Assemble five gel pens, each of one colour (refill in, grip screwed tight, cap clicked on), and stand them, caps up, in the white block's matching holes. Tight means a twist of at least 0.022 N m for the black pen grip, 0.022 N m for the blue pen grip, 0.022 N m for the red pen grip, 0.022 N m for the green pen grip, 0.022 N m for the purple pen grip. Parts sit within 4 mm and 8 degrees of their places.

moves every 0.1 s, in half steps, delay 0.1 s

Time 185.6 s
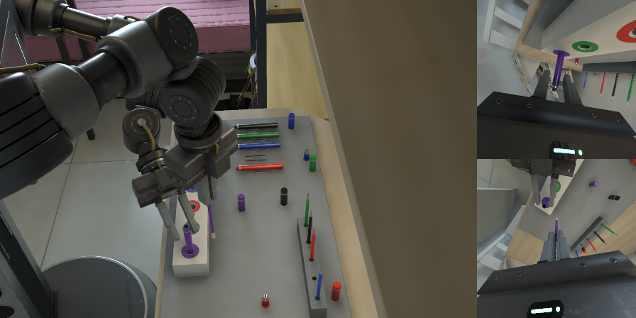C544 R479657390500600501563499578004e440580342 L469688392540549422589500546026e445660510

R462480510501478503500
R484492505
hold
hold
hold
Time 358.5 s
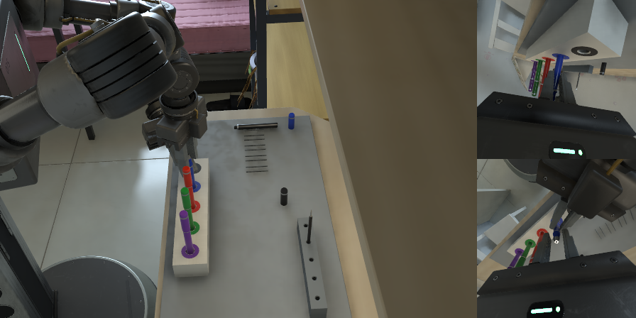C544 R468680433501600500533500595024e464585377 L468689433540548422589500545011e439666550

R500500500500450500476
R500500500500514500500e498496499
R500500500500570500500
R500500500500608500500
R500500500500624500500e503504499
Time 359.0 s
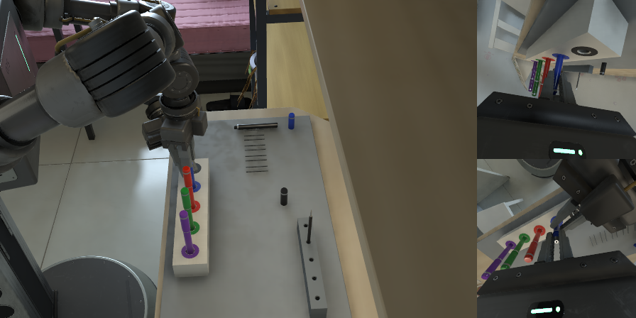C544 R468680433501600500531500595011e463584377 L468689433540548422589500545011e439666550

R500500500500630500500
R500500500500632500500
R498500499500632500500e501502498
R498500499500630500500
R498500499500630500500
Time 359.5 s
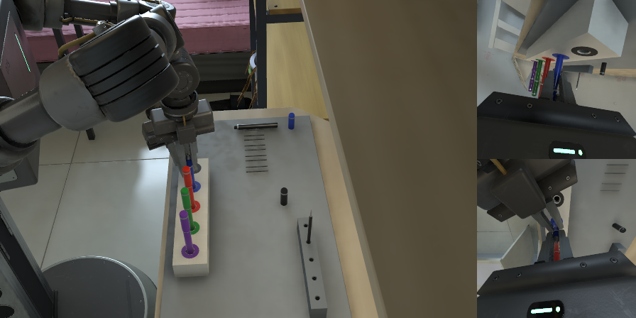C544 R469680433500600500599500516011e464586377 L468689433539548422589500545011e439666550

R500500500500632500500e504504497
R500500500500632500500
R500500500500632500500
R497500501500630500500e502504496
R497500501500630500500
